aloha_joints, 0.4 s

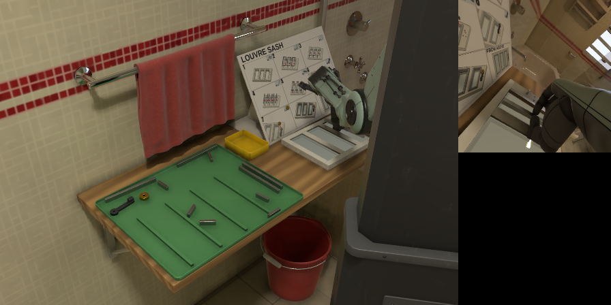R joints -18 24 58 -42 -67 74, 705 77 34, 7 -8 -99, 71 -70 11, 0, tips 22 45 128, 25 67 130, 8 54 76, -13 52 67. Torso joints 760. Base. Camera -695 205 832, 82 15 -55, 18 -98 0
[-0.318, 0.424, 1.020, -0.729, -1.161, 1.298, 0.00, 0.022, 0.045, 0.128, 0.025, 0.067, 0.130, 0.008, 0.054, 0.076, -0.013, 0.052, 0.067, 0.760, 0.000, 0.000, 0.000]

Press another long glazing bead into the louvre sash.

[-0.337, 0.427, 0.974, -0.770, -1.141, 1.366, 0.00, 0.023, 0.049, 0.126, 0.026, 0.064, 0.128, 0.008, 0.053, 0.076, -0.013, 0.051, 0.068, 0.760, 0.000, 0.000, 0.000]
